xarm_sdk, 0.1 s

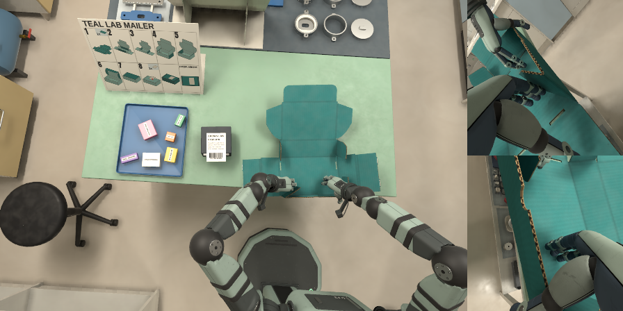R 474 -71 891, -26 -20 -94, 77 54 -33, 81, tips 13 -6 103, 17 89 104, 3 90 105, -11 90 103. L 479 136 888, 0 0 -100, -11 99 0, 81, tips 13 11 103, 17 -88 105, 4 -90 106, -11 -90 102. Base. Camera 404 333 1964, 18 0 -98, 6 -100 1
right.set_servo_cartesian([474.0, -70.7, 890.6, -160.8, 0.6, 125.3])
right.set_gripper_position(850)
right.move_thumb(13.3, -6.1, 102.6)
right.move_index(17.4, 89.2, 104.2)
right.move_middle(3.3, 89.7, 104.7)
right.move_ring(-10.9, 90.0, 102.7)
left.set_servo_cartesian([478.9, 136.0, 888.4, -179.9, 0.3, -173.5])
left.set_gripper_position(850)
left.move_thumb(12.5, 10.6, 103.2)
left.move_index(17.2, -87.5, 104.6)
left.move_middle(3.7, -89.7, 105.6)
left.move_ring(-10.9, -89.9, 102.2)
base.move(0.0, 0.0, 0.0)

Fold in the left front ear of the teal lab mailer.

right.set_servo_cartesian([469.5, -73.5, 881.9, -158.8, 0.2, 125.5])
right.set_gripper_position(848)
right.move_thumb(12.8, -5.7, 102.7)
right.move_index(17.4, 89.4, 104.3)
right.move_middle(3.9, 87.7, 106.3)
right.move_ring(-11.1, 90.7, 102.4)
left.set_servo_cartesian([474.9, 130.5, 886.8, -179.8, 0.2, -175.2])
left.move_thumb(12.3, 10.5, 102.9)
left.move_index(17.9, -90.1, 103.7)
left.move_middle(4.1, -89.5, 105.2)
left.move_ring(-10.6, -90.1, 102.1)
base.move(0.0, 0.1, 0.0)
